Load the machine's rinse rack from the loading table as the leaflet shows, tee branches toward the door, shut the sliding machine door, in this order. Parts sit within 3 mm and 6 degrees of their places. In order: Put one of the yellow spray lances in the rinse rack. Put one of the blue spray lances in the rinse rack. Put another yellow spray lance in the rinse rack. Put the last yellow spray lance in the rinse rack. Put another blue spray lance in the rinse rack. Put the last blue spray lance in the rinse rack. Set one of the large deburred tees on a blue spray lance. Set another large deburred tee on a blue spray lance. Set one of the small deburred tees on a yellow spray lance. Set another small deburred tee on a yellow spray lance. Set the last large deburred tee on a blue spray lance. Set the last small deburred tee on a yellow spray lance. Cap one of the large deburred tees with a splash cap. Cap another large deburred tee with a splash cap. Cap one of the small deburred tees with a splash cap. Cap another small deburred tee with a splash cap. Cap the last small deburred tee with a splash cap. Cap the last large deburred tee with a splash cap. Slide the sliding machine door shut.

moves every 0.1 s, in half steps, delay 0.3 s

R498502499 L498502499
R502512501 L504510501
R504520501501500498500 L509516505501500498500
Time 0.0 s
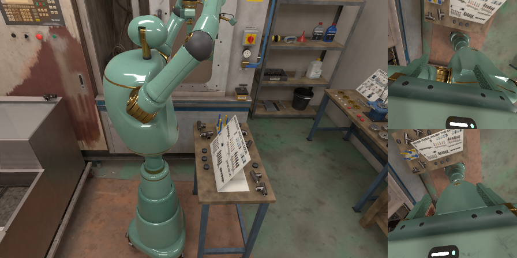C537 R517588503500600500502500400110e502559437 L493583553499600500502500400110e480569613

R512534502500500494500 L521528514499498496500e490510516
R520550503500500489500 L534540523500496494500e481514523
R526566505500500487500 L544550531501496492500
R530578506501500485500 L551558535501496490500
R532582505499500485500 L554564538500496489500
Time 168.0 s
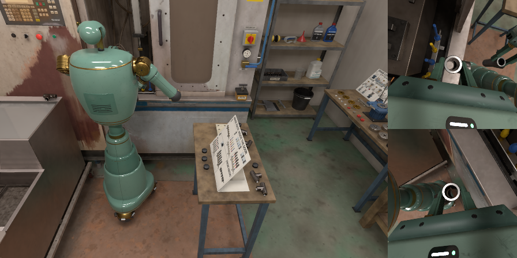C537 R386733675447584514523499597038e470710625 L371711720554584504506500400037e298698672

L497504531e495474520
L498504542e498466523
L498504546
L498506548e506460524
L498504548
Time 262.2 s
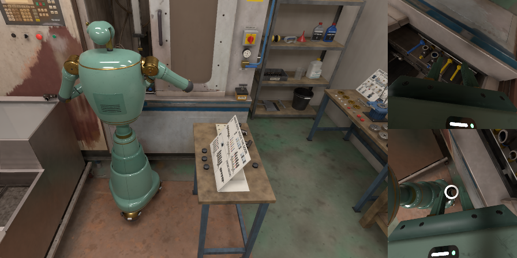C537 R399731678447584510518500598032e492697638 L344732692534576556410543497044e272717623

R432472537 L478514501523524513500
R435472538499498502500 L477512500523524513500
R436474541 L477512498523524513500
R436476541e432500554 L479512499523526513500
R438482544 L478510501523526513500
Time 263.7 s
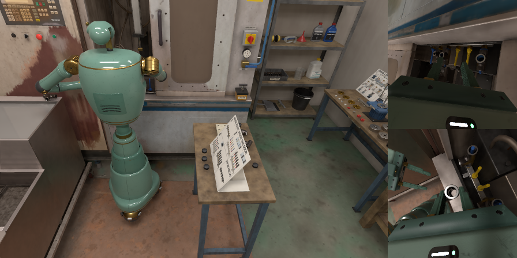C537 R348717715446584508516501599032e440697678 L330737693550554568419500559044e246694614

R478510573
R481510570
R485510560
R491508543
R496508528
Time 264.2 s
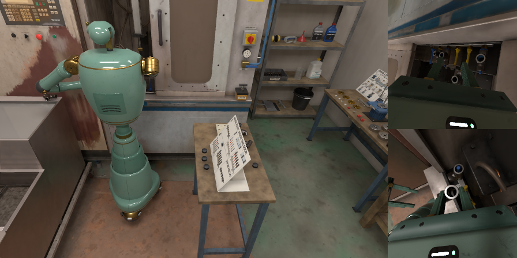C537 R338718732446584508516501599032e424690682 L330737693550554568419501559044e246694614

hold
hold
R502504501
hold
hold
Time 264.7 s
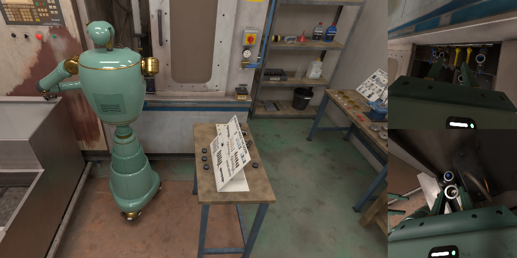C537 R336719741446584509517500599032e415683684 L330737693550554568419501559044e246694614

hold
hold
R503504497
R506506496
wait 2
R501504498
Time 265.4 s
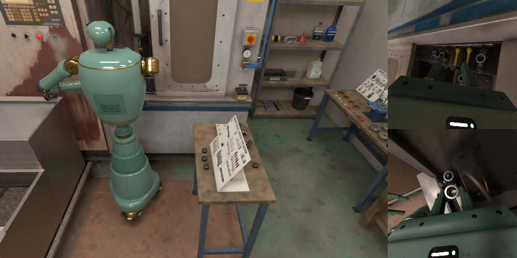C537 R336719741446584509517500599032e416684684 L330737693550554568419501559044e246694614

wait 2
R502504501500502500500
R502506501
R501510503502504501500
R501512504502506501500
R501512503500506500500
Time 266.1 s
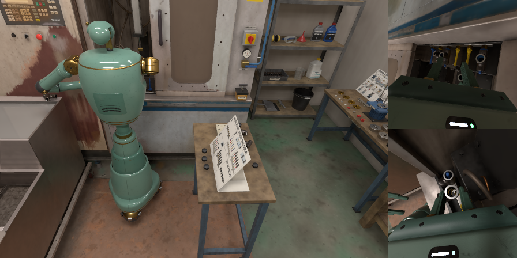C537 R337719741446584509517500598032e416684684 L330737693550554568419501559044e246694614

R502514501
R502516501
R503516499
R501514498
R501514498
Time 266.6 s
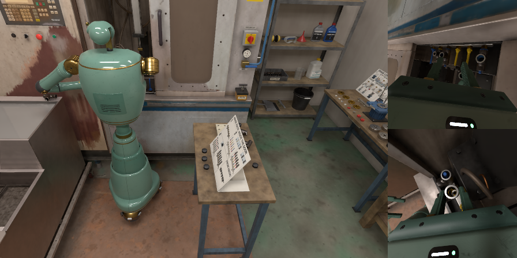C537 R337722742447584512521499598032e416685683 L330737693550554568419501559044e246694614

R501516498
R501516498
R501514498
R501514498
R501516498
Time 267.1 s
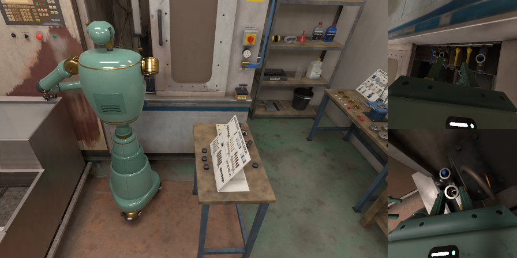C537 R337725742447584512521500598032e416686683 L330737693550554568419501559044e246694614

R501516498
R501514498
R501514498
R501514498
R501514498
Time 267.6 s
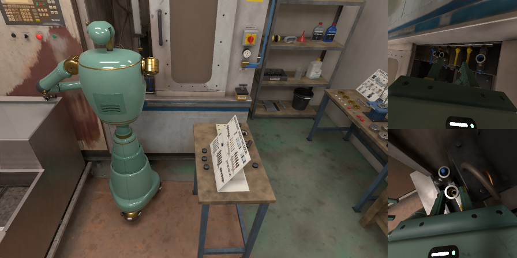C537 R337728741447584512521499598032e416688682 L330737693550554568419501559044e246694614

R501514498
R501516498
R500516500
R502514501
R503514499
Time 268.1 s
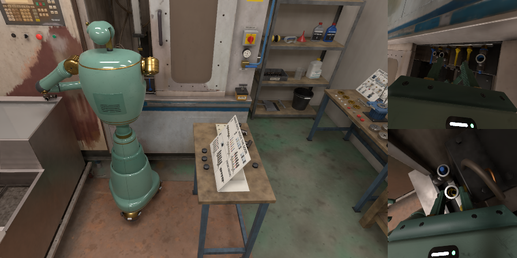C537 R337731741447584512521500598032e415689681 L330737693550554568419501559044e246694614

R501514498
R501516498
R501516498
R501516498
R498514499
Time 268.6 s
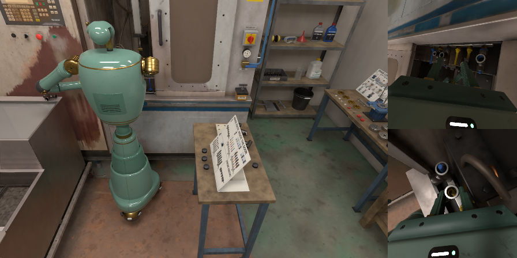C537 R337734741447584512521499598032e415689681 L330737693550554568419501559044e246694614

R498514499
R500514500
R503516499
R503514499
R503514499
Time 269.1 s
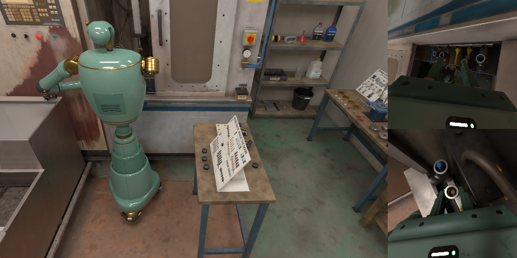C537 R337738741447584512521500598032e414690680 L330737693550554568419501559044e246694614

R501514498
R501516498
R500514500
R500514500
R502514501
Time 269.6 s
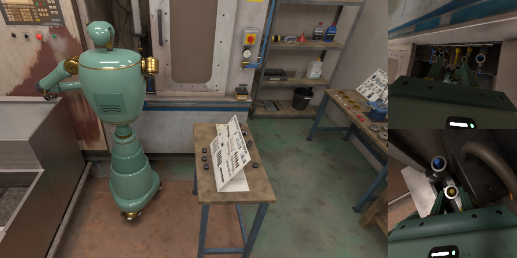C537 R337741741447584512521500598032e413691679 L330737693550554568419501559044e246694614

R503516499
R501514498
R503514499
R503510499
R503508499
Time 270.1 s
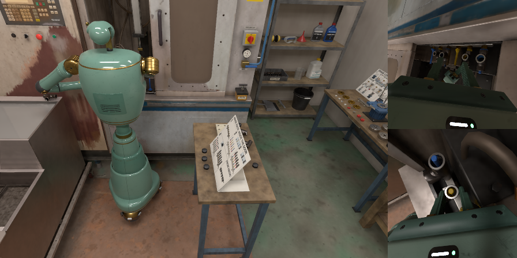C537 R337744741446584512521500598032e412691679 L330737693550554568419501559044e246694614

hold
hold
R501508498500500500515
R501508498500500500507
hold
R500504500
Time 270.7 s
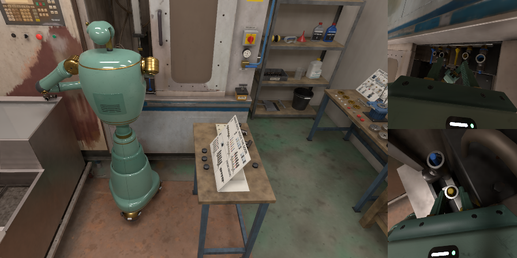C537 R337745741446584512521499598033e411691678 L330737693550554568419501559044e246694614

hold
hold
R501496498
R501486496
R503470497
R502452494
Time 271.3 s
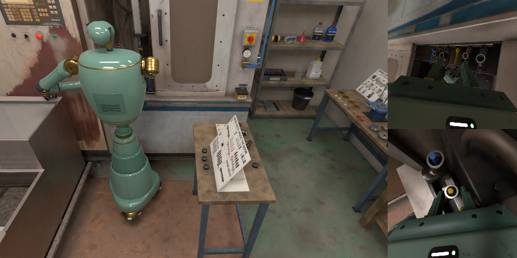C537 R337745741446584512521499598039e411691678 L330737693550554568419501559044e246694614

R505438493
R507436487
R513448471
R518462449
R524478432
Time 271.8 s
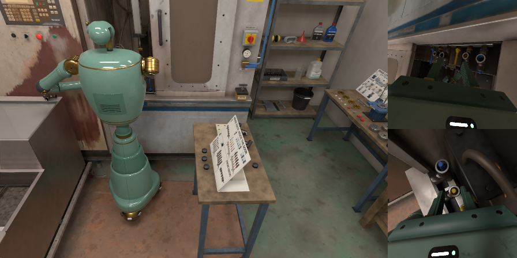C537 R338734740446584512521499598039e416691680 L330737693550554568419501559044e246694614

R527488425498500499500
R527492425496502501500
R525494430493506502500
R523500442488514504500
R521506454485522507500
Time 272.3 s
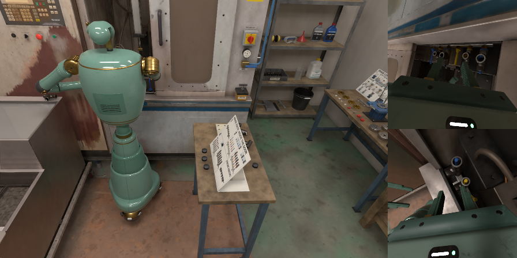C537 R343723727447584513522499598039e429697678 L330736693550554568419501559044e246694614

R520510461480528510500
R520508462480530510500
R519506464480530510500
R519508464480528510500
R518510466480528510500
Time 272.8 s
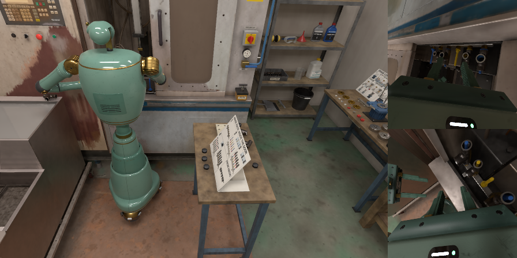C537 R349722712444582513537511592039e440702673 L330736693550554568419501559044e246694614

R518510468480528510500
R522510469480528510500
R525510473480528510500
R527510473480528510500
R524512475478528509500
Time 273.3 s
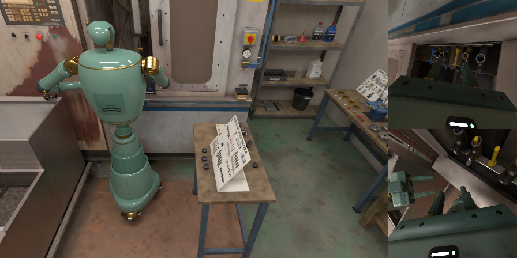C537 R354723704441580514557529577039e448707667 L330736693550554568419501559044e246694614

R522514474478528509500
R521514476480528510500
R521512478480528510500
R521512478478526509500
R519514481477526511500
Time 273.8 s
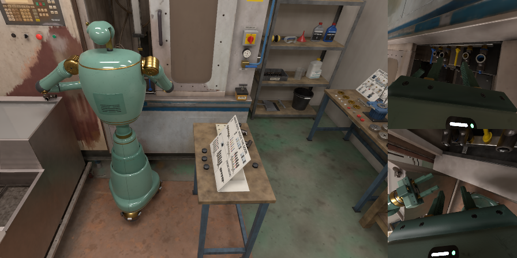C537 R361724696438577514572549549039e455711659 L330736693550554568419501559044e246694614

R520514486477526511500
R519514488477526511500e512514466
R517514489478526509500
R517514489478526509500
R517512487477526511500
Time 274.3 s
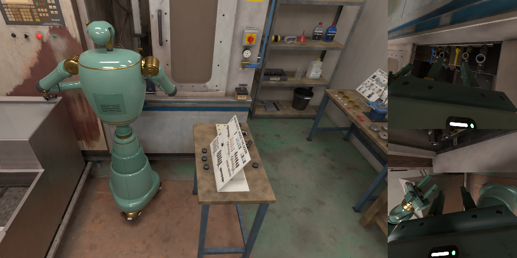C537 R367726691434574515575563519039e462714651 L330736693550554568419501559044e246694614

R519512490477528511500
R519514490477526511500
R516514491477524511500
R517514493477524511500
R516514497475526510500
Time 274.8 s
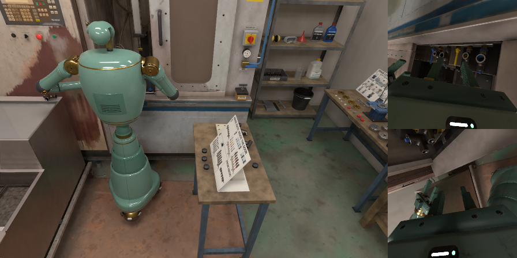C537 R371728688432571516570570489039e465717642 L330736693550554568419501559044e246694614

R518514496475526510500
R517514495477524511500
R515512493477524511500
R515512493474524512500
R515512495474524512500e504502470
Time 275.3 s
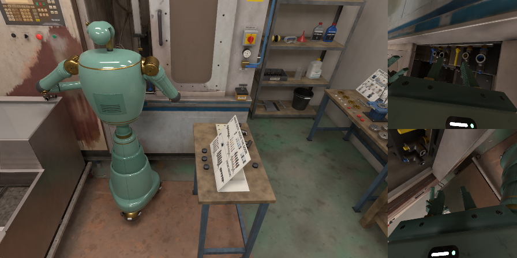C537 R377731687429568517555570455039e469718635 L330736693550554568419501559044e246694614

R514512497474524512500
R511510498475522510500
R511512498475522510500
R511512498473524511500
R513510498473524511500
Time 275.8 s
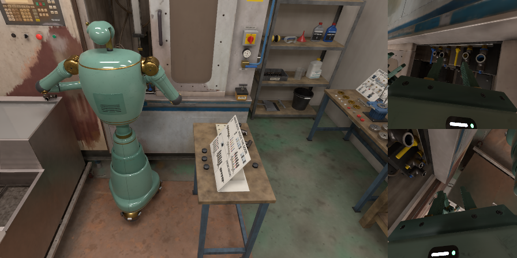C537 R381733685425564518535561429039e471718627 L330736693550554568419501559044e246694614

R513510498474522512500
R511510498474522512500
R511510498473522511500
R511512498473520511500e500502481
R511512498474520512500
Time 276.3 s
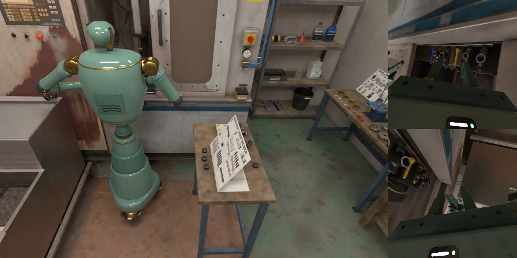C537 R384734685423561519512543411039e473718622 L330736693550554568419501559044e246694614

R512512496474522512500
R514512497473520511500
R511512498475518510500
R511510500480516508500
R507508498485512505500
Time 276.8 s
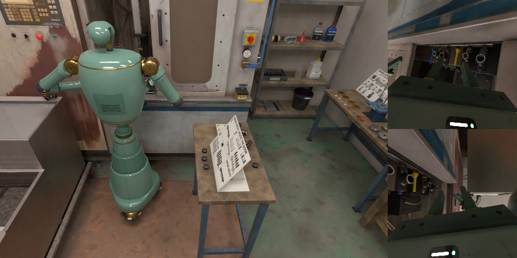C537 R387736684420557520490519402039e474718617 L330736693550554568419501559044e246694614

R505508498490508505500
hold
hold
hold
hold
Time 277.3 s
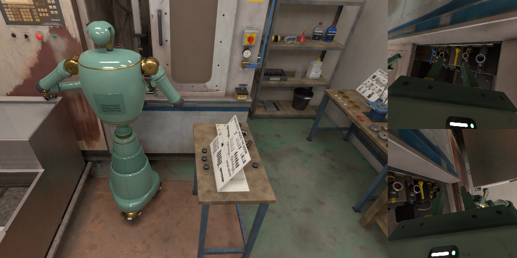C537 R389737683419555520476501403039e475717614 L330736693550554568419501559044e246694614

hold
B498500500
B494499500
B489498500
B484498500
B479497500
B475496501
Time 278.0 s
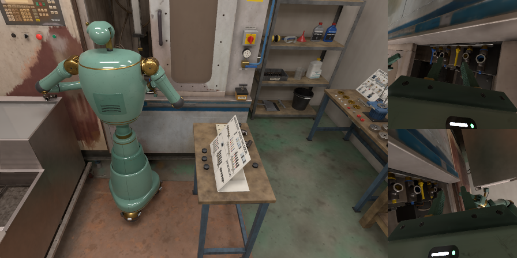C537 R390737683419555520476500403039e475717612 L330737692550554568419501559044e246694613

B471496501
B467495501
L499504497 B462494501
B458494501
B454493501
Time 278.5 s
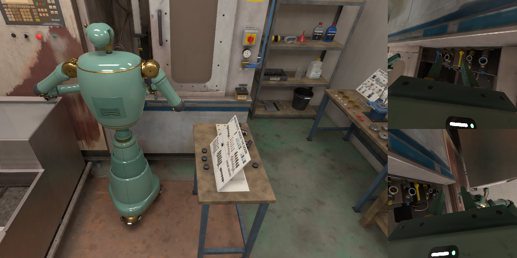C537 R392737671419555520476500403039e478717601 L332737680550554568419501559044e248694601

B451493501
B447492501
B443492501
B441491501
B438491501
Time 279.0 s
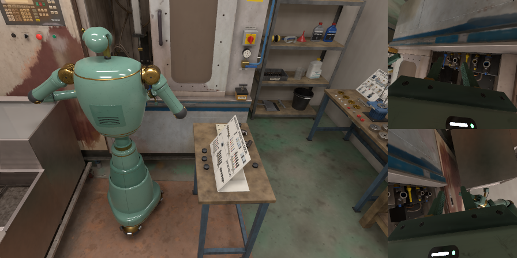C537 R396737648419555520477501403039e482717578 L336736657549554568419501558044e252694578

B435491501
B433490501
B431489502
B429489502
B428490501
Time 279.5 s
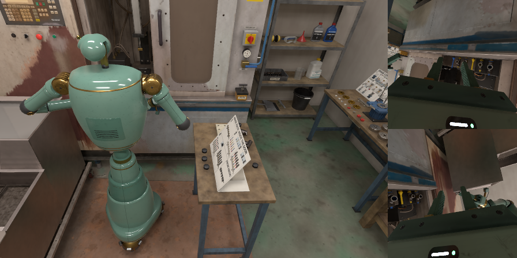C537 R401737616419555520477500403039e488717546 L342736625549554568419501558044e258694545

B427490501
B426489502
B425488502
B424489502
B425489501
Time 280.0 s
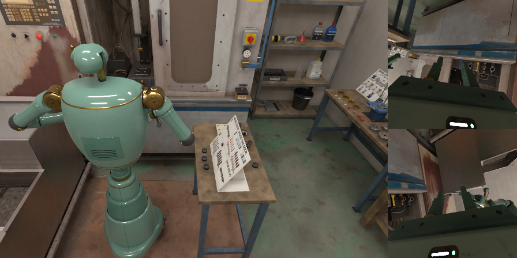C537 R408737578418555519477501403039e495717509 L349736586549554569418501558044e266694506

B425489501
B425489502
B426489502
B427489501
B429489501
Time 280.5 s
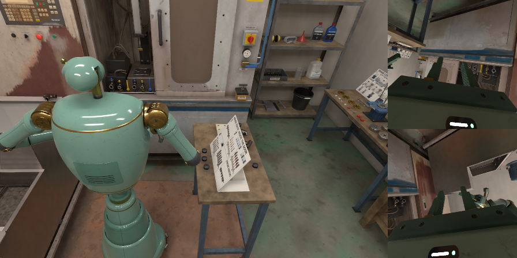C537 R416737538418555519478501402039e503717470 L356736546548554569418501557044e274694466

B430490502
B432490502
B435490501
B438491501
B440491501
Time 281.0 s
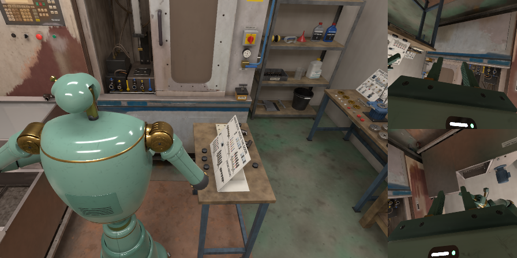C537 R423737499418554518479501402039e511717432 L364736507548554569418501557044e282694426

B443492501
B446492501
B449492501
B453493501
B457494501
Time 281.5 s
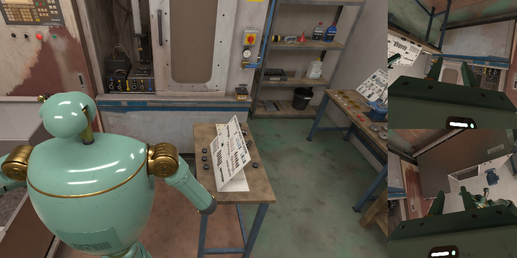C537 R430737466418554518479501402039e518717399 L370736474548554569417501556044e288694393

B461494501
B466495501
B470496501
B474496500
B478497500
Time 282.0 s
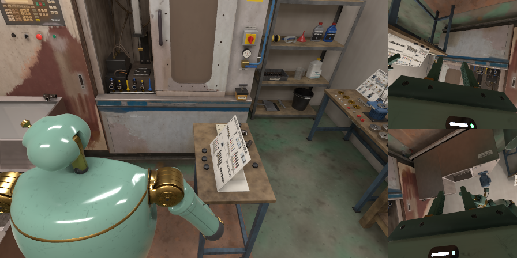C537 R435737441418555518479501402039e522717377 L375737449547554570417501556044e294694370

B483498501
B488498501
B492498500
hold
hold
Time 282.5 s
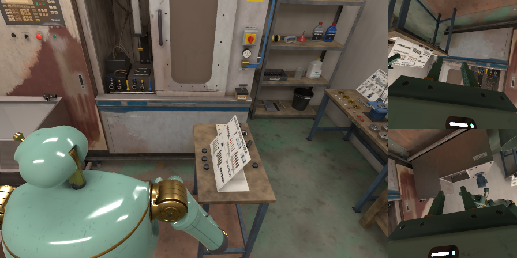C537 R437737429418554518480501402039e525717365 L378737436547554570417501556044e297694357

B499498501
B499495502
B498493502
B497492503
B497490504
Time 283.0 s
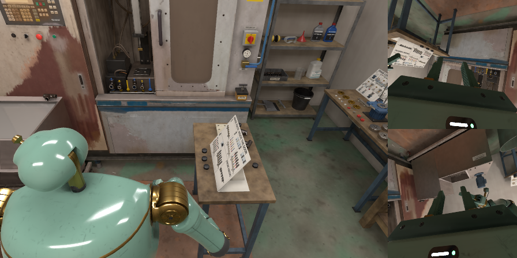C537 R438737427418555517480501402039e526717363 L378737434547554570417501556044e298694354

B497487504
B496485505
B495484506
B494482506
B493480507
